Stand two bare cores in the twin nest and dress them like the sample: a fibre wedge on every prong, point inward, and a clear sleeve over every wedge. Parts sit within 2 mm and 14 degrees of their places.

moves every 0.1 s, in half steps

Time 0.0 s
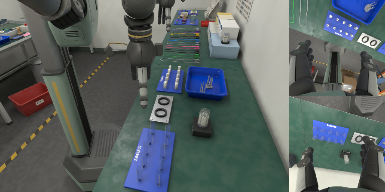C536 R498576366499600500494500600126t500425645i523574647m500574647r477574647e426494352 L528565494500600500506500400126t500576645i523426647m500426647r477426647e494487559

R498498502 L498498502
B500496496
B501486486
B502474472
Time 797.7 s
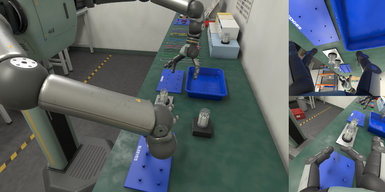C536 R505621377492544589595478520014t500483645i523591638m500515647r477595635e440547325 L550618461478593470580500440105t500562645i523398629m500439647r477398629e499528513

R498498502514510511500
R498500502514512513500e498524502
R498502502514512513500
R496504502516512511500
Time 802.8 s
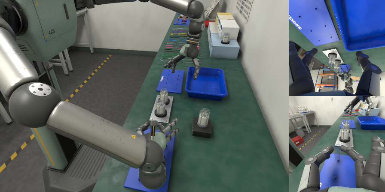C536 R505628377503517598600498497014t500483645i523591638m500515647r477595635e439563330 L550618461478593470580500440105t500562645i523398629m500439647r477398629e499528513

Rt500501500m500498500
Rt500499500m500501500
hold
Rt500499500m500501500
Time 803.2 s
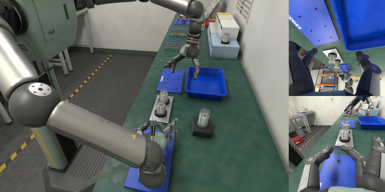C536 R505628377503517598600498497017t500482645i523591638m500516647r477595635e439563330 L550618461478593470580500440105t500562645i523398629m500439647r477398629e499528513

Rt500499500m500501500
Rt500497500m500503500
Rt500494500i500504497m500506500r500502498
Ri500507495r500505496
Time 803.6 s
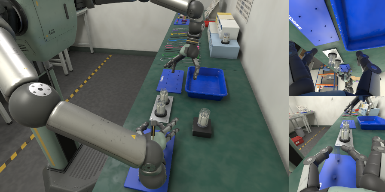C536 R505628377503517598600498497022t500479645i523592638m500519647r477596635e439563330 L550618461478593470580500440105t500562645i523398629m500439647r477398629e499528513

Ri500509493
Ri500507494r500504497
Ri500505496r500504496
Rt500499500r500503497
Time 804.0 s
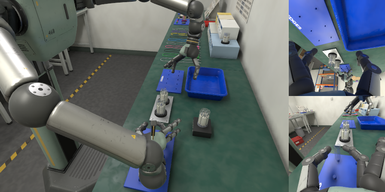C536 R505628377503517598600498497029t500476645i523601630m500523647r477600632e439563330 L550618461478593470580500440105t500562645i523398629m500439647r477398629e499528513

Rr500503497
hold
hold
R498494502
R498490504
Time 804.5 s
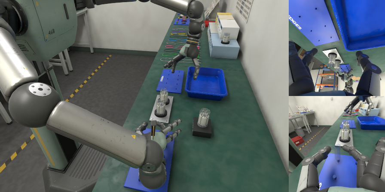C536 R505628377503517598600498497029t500475645i523602629m500523647r477602629e439563330 L550618461478593470580500440105t500562645i523398629m500439647r477398629e499528513

R498484504
R496480502
R496476502
R496474502498500500500
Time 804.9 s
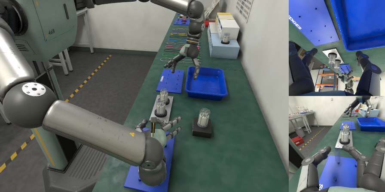C536 R505625377504518598600498497029t500475645i523602629m500523647r477602629e437561328 L550618461478593470580500440105t500562645i523398629m500439647r477398629e499528513

R498472504486504502500
R496474502474508505500
R494478502468510507500
R494482502468510507500
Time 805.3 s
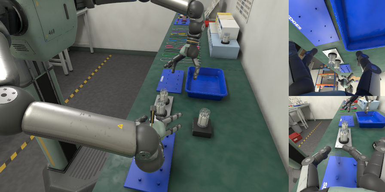C536 R505620377507533594600501492029t500475645i523602629m500523647r477602629e428559320 L550618461478593470580500440105t500562645i523398629m500439647r477398629e499528513

R496486502468510507500
R498490504468510507500
R498492504468510505500
R498494504468510505500
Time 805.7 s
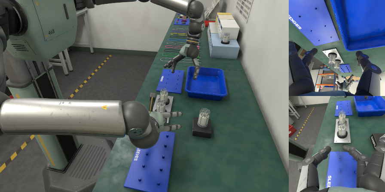C536 R505618377512555583599503484029t500475645i523602629m500523647r477602629e422557316 L550618461478593470580500440105t500562645i523398629m500439647r477398629e499528513

R498494504468510507500
R498494504468510507500
R498492504466510507500
R498492504466510507500
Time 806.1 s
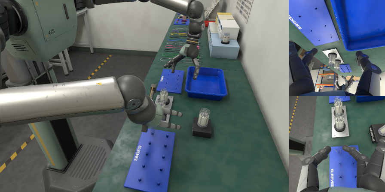C536 R505618377514574566597503475029t500475645i523602629m500523647r477602629e422553315 L550618461478593470580500440105t500562645i523398629m500439647r477398629e499528513

R498496506468510507500
R498498506468510505500
R498500506468510505500e537478515
R498500506468510507500e543470518
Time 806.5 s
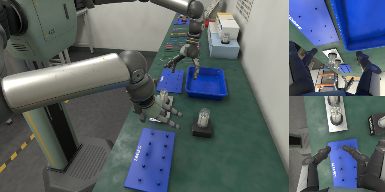C536 R505618378515588545594500467029t500475645i523602630m500523647r477602629e427549316 L550618461478593470580500440105t500562645i523398629m500439647r477398629e499528513

R498498504468510507500e549464524
R498498504468510507500e551460528
R498500506466510507500e555456536
R498502504468510507500e555460540
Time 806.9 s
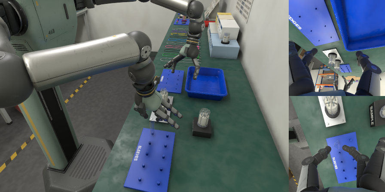C536 R505618378513597521592497460030t500475645i523602630m500523647r477602629e437540322 L550618461478593470580500440105t500562645i523398629m500439647r477398629e499528513

R500500506474508505500
R500502502480506505500e537478531
hold
R498496500
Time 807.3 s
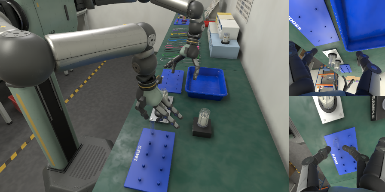C536 R505619378510599506590494457030t500475645i523602630m500523647r477602629e444535328 L550618461478593470580500440105t500562645i523398629m500439647r477398629e499529513

hold
hold
hold
hold
hold
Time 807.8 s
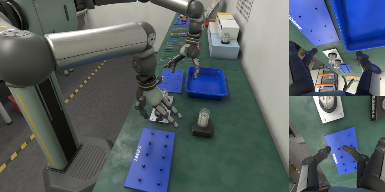C536 R505618378510599506590494457030t500475645i523602630m500523647r477602629e444535328 L550618461478593470580500440105t500562645i523398629m500439647r477398629e499528513

hold
R498508502
R498518502498498498500e506500506
R498520502
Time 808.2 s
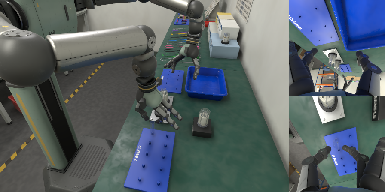C536 R505621378511599506590493458030t500475645i523602630m500523647r477602629e445535328 L550618461478593470580500440105t500562645i523398629m500439647r477398629e499528513

R500516502e506496506
R498514502
R498510500
R498508500
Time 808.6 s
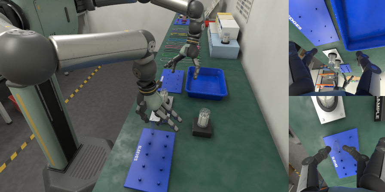C536 R505624379511599506590493458030t500475645i523602630m500523647r477602629e445535328 L550618461478593470580500440105t500562645i523398629m500439647r477398629e499529513

R498512500
hold
hold
hold
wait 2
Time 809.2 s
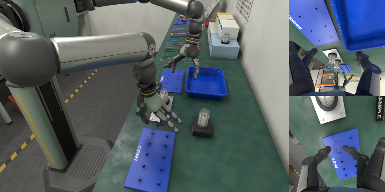C536 R505625379511599506590493458030t500475645i523602630m500523647r477602629e445536329 L550618461478593470580500440105t500562645i523398629m500439647r477398629e499529513

Rt500504500m500495500
Rt500505500m500494500
Rt500505500m500494500
Rt500505500m500494499
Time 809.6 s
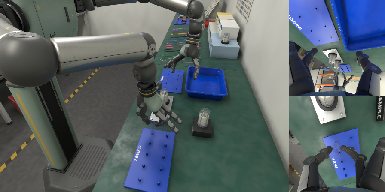C536 R505625379511599506590493458020t500479645i523602630m500517647r477602629e445536329 L550618461478593470580500440105t500562645i523398629m500439647r477398629e499529513

Rt500505500m500494499
Rt500505500m500494500
Rt500501500m500499500
Rt500503499i500499501m500495498r500497502
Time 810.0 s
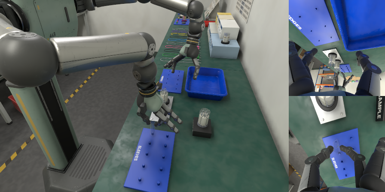C536 R505625379511599506590493458015t500482645i523602630m500515647r477602629e445536329 L550618461478593470580500440105t500562645i523398629m500439647r477398629e499529513

Ri500497503r500495504
Rt500505499i500496504m500493498r500495504
Ri500496504
Rr500496503
Ri500498502r500496503
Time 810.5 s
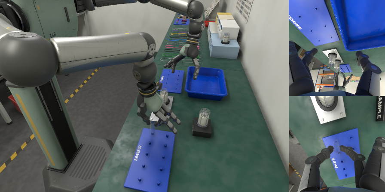C536 R505625379511599506590493458014t500483645i523597634m500514647r477596634e445536329 L550618461478593470580500440105t500562645i523398629m500439647r477398629e499529513

hold
Rt500504498r500497503
Rr500496503
hold
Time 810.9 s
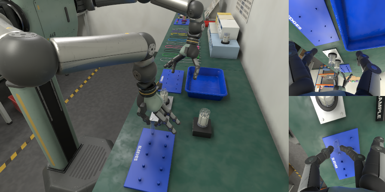C536 R505625379511599506590493458013t500483645i523595635m500514647r477592637e445536329 L550618461478593470580500440105t500562645i523398629m500439647r477398629e499529513

hold
R498496500
R496494500
R496492500
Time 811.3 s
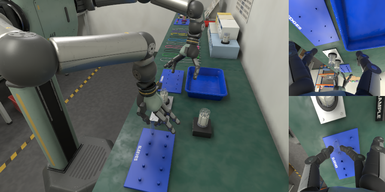C536 R505625379511599506590493458013t500483645i523595636m500514647r477590638e445536328 L550618461478593470580500440105t500562645i523398629m500439647r477398629e499529513

R498490500
R498488500
R496488500
R496490500
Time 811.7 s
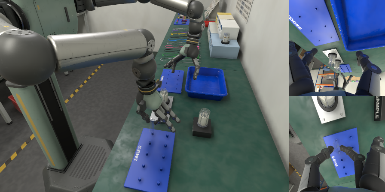C536 R505623378511599506590493458013t500483645i523595636m500514647r477590638e445535328 L550618461478593470580500440105t500562645i523398629m500439647r477398629e499529513

R498492500
R498490500500498500500
R498488500e504484504
R500486502
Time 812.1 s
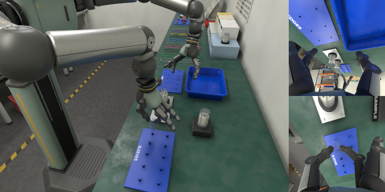C536 R505620378511599506591493458013t500483645i523595636m500514647r477590638e445533328 L550617461478593470580500440105t500562645i523398629m500439647r477398629e499529513

R500484504500498500500e506478508
R500484502500496502500
R504478502e504474508
R504476502502496500500
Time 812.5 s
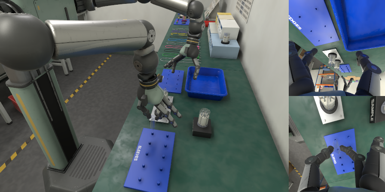C536 R506618379510599506591493460013t500483645i523595636m500514647r477590638e445528329 L550618461478593470580500440105t500562645i523398629m500439647r477398629e499529513

R504478502502494500500e506476510
R506478504500494502500
R508480506500494502500
R508480506502494502500
